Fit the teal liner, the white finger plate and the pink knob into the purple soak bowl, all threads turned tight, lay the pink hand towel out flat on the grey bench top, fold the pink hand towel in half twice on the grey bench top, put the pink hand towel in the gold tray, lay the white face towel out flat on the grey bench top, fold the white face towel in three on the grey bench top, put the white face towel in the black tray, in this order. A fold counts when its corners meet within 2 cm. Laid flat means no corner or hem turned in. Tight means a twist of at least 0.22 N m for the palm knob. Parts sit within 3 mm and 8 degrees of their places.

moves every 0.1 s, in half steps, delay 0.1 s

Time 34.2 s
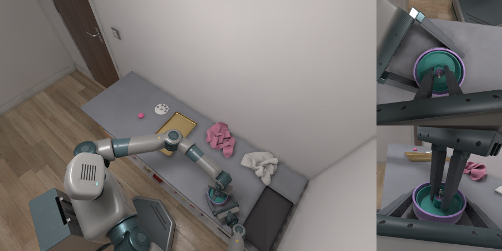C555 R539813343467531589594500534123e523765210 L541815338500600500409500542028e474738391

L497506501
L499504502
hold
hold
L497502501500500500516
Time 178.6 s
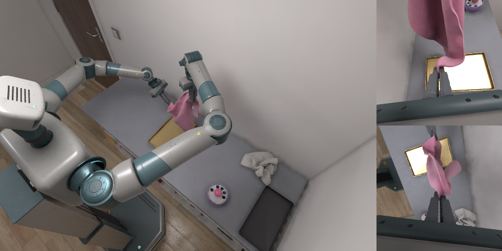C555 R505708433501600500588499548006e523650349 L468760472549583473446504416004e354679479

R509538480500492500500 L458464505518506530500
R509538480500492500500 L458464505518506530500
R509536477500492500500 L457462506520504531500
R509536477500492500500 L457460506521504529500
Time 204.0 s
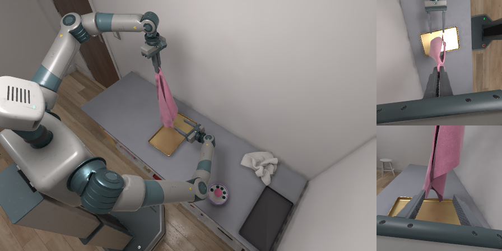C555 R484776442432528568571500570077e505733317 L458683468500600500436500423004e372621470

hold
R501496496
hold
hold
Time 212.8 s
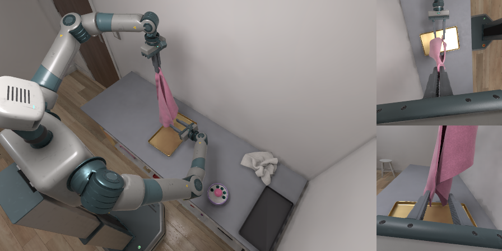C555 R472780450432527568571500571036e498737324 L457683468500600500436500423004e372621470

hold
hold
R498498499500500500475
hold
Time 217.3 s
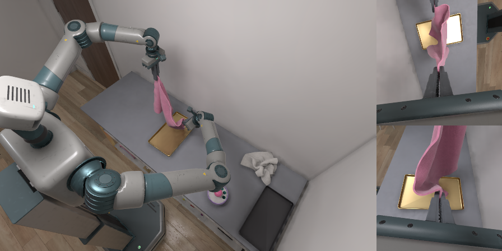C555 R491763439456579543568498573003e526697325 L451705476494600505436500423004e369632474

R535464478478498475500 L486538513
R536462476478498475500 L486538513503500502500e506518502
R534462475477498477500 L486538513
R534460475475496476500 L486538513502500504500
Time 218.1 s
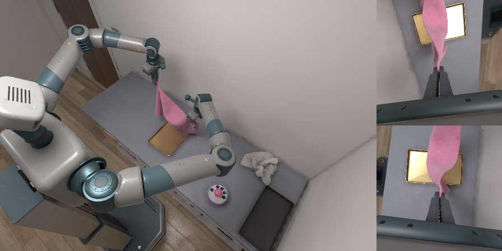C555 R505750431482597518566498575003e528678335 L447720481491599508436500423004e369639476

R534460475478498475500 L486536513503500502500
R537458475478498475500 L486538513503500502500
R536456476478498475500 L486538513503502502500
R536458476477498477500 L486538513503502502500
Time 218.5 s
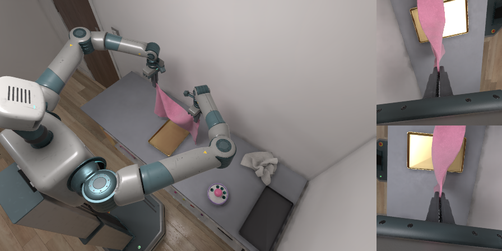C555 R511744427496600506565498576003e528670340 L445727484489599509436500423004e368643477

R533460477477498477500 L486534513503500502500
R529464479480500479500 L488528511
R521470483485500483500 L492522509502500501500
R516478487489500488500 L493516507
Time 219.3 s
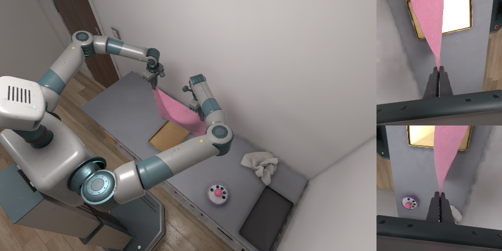C555 R519735423513598489564500577003e525662346 L443735487488599511436501424004e368646477

L498498496
L499496497
hold
hold
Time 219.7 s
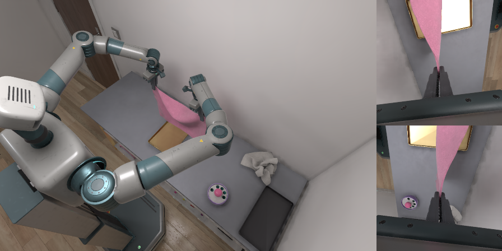C555 R519735423513598489564500577003e525662346 L443735487487598512436501423004e369646477

hold
hold
hold
hold
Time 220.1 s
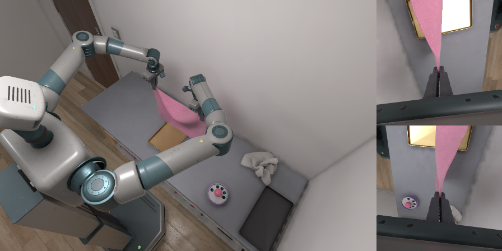C555 R519735423513599489564500577003e525662346 L443735487487598512436501423004e369646477

hold
hold
hold
hold
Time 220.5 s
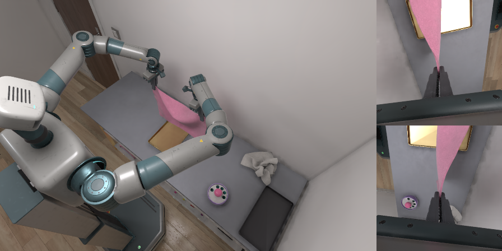C555 R519735423513599489564500577003e525662346 L443735487487598512436501423004e369646477

hold
hold
hold
hold
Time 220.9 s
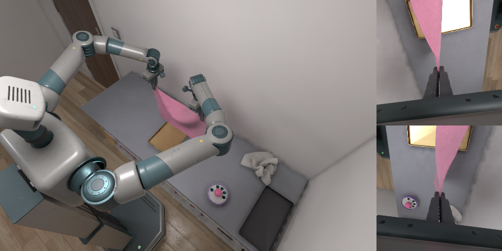C555 R519735423513599489564500577003e525662346 L443735487487598512436501423004e369646477

hold
B500501501
B500506501
B500515500
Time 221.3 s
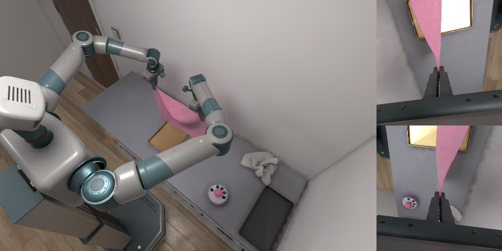C555 R519735423513599489564500577003e525662347 L443735487487598512436501423004e368646478

B501525499
L491500503498500499500 B501535499
B501544500
L492500504 B501552500
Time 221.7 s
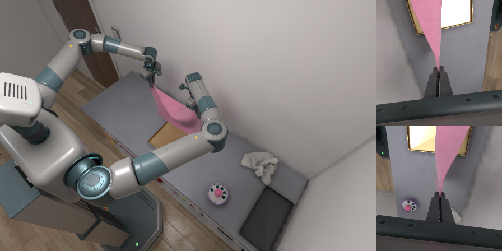C555 R510736430513599489564500577003e514662356 L435735494487598512436500423004e357647487

B501558500
B501563500
B501567500
B502570499
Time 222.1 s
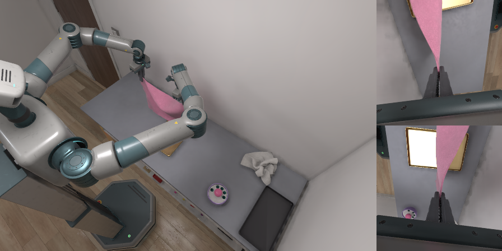C555 R491735447513599489564500577003e495662373 L415735511487599511436500423004e338646504

B502571499
B501570500
B501568500
B501564500
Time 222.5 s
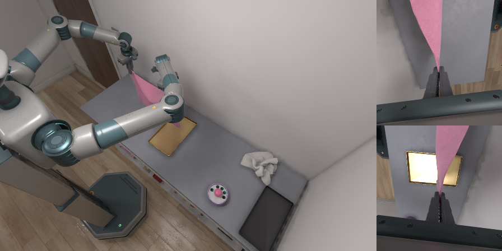C555 R469736466513598489564500577003e472662392 L393735531487599511436500424004e316647523

B501558500
B501552500
B501544500
B501536500
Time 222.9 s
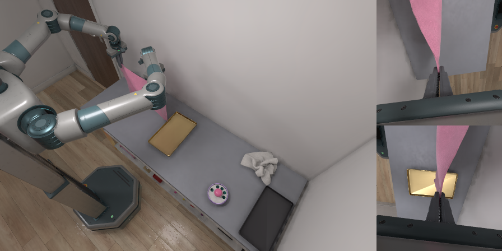C555 R450735482513598489564500577003e456662406 L374735547488599511436500424004e299646538

B501526500
B501516500
hold
hold
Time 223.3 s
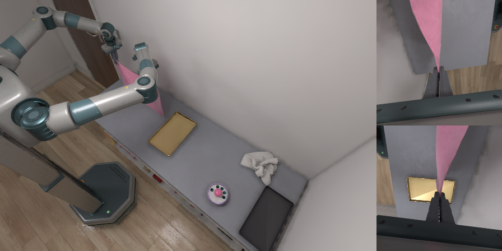C555 R443735489514598489564500577003e450662412 L367735553488599511436500424004e293646543

B500500500
hold
hold
hold
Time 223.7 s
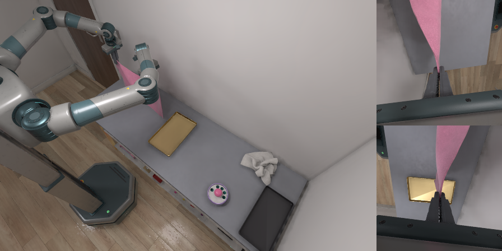C555 R444736488513599489564500576003e450662412 L368735552487599511435500424004e293646543

hold
hold
hold
hold
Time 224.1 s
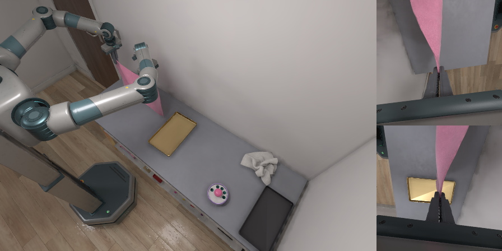C555 R443735489513598489564500577003e450662412 L367735553487599511436500423004e293646543

hold
hold
hold
hold
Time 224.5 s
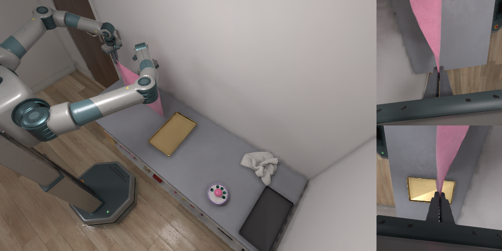C555 R444735488513599489564500577003e450662412 L368735553487599511436500424004e293646543

hold
hold
hold
hold
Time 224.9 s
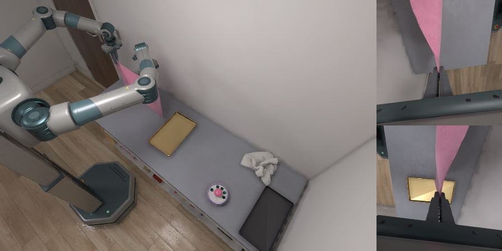C555 R444735488513599489564500577003e450662412 L368735553487599511436500424004e293646543

hold
hold
hold
hold
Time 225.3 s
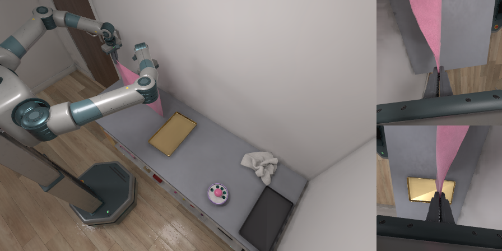C555 R444735488513599489564500577003e450662412 L368735553487599511436500424004e293646543

hold
hold
hold
hold
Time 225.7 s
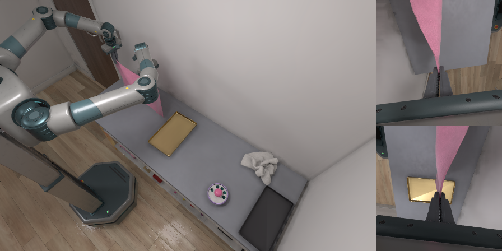C555 R444735488513599489564500577003e450662412 L368735553487599511436500424004e293646543

hold
R504502505501500498500 L503502507501500498500
R511508512504500498500 L507508515502500497500
R521516522 L515514525503500495500
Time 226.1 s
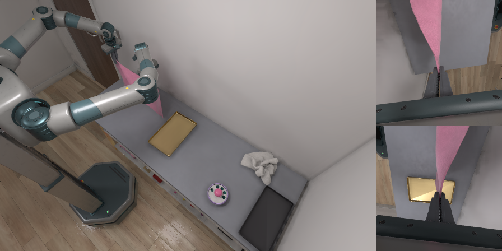C555 R444736489514598489564499576003e450662412 L368735554488599511436501424004e293647543

R528520529507500497500 L520518531505500493500
R532520532508498496500 L524520536505500493500
R532518532509498494500 L524522539505500493500
R532518532509498494500 L524520539506500495500
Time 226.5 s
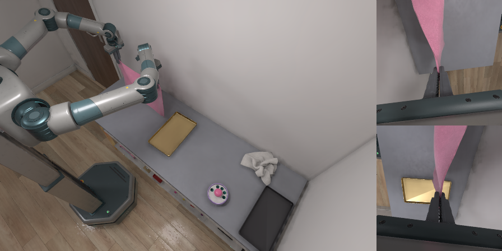C555 R449740494515599493564496576003e448664415 L372739559491599513436504423004e296650543

R532520532509500497500 L523518538507500493500
R533520530509500497500 L523518538507502493500
R531520529509500497500 L521520536506500492500
R528516529508498496500 L520518534505500493500
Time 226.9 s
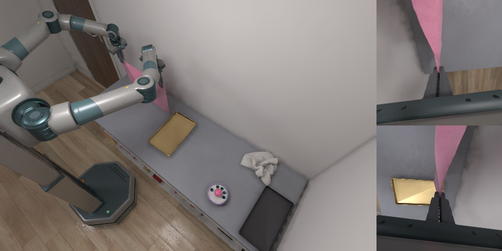C555 R455743500516599497564491576003e447667417 L376743566494598517436509424004e298654542

R525512527508500496500 L518516530505500493500
R521510522 L516514523
R516508516505500496500 L511510515505500496500
L507504507
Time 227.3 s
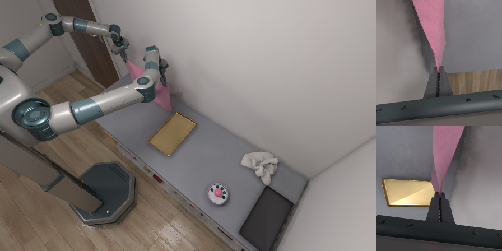C555 R460746505518598501564488576003e445669419 L380746572497598518436512424004e301657541

hold
hold
hold
hold
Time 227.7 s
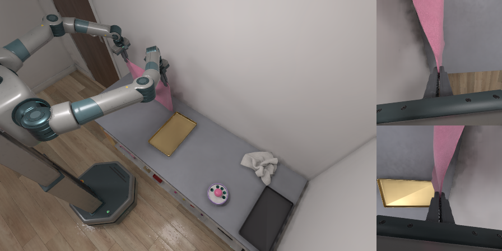C555 R460747506519598502564486576003e445669419 L380747573498598520436514424004e301657541

hold
R499498497 L499496497
L499496497
hold
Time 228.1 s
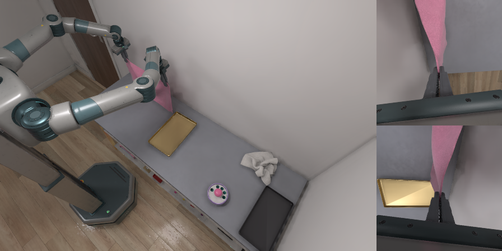C555 R461747506519598502564486576003e445669419 L380747573498598520436514424004e301657541

hold
hold
hold
hold
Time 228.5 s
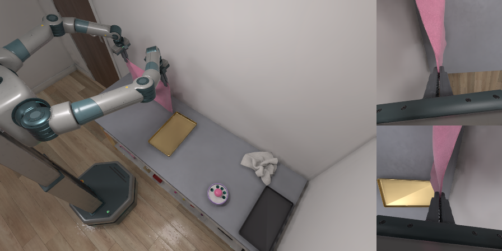C555 R461747506519598502564486576003e445669419 L381746573498598520437514424004e301657541

hold
hold
hold
hold
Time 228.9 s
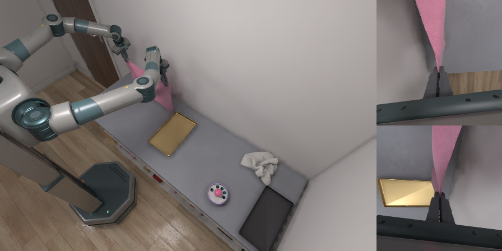C555 R461747506519598502564486576003e445669419 L381746573498598520437514424004e301657541

hold
hold
hold
hold
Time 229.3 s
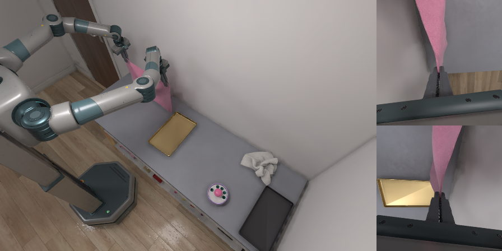C555 R461747506519598502564486576003e445669419 L381746573498598520436514424004e301657541

hold
hold
hold
hold
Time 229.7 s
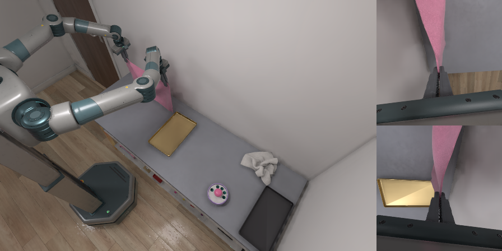C555 R461747506519598502564486576003e445669419 L381746573498598520436514424004e301657541

hold
hold
hold
hold
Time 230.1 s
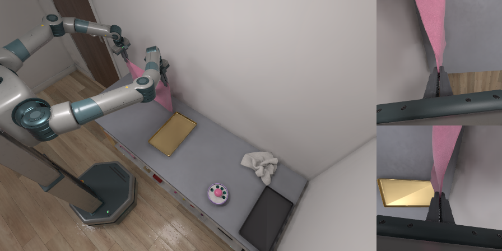C555 R461747506519598502564486576003e445669419 L381746573498598520437514424004e301657541

hold
hold
hold
hold
Re495506507 L498496499e509506497
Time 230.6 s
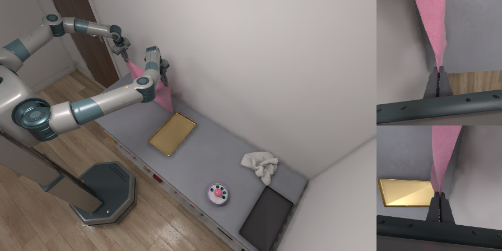C555 R461747506519598502564486576003e445669419 L381746573498598520437514424004e301657541

R498496496e497510508 Le508510496
hold
Re497516508 Le505518496
R498494499e497518508 Le504520498
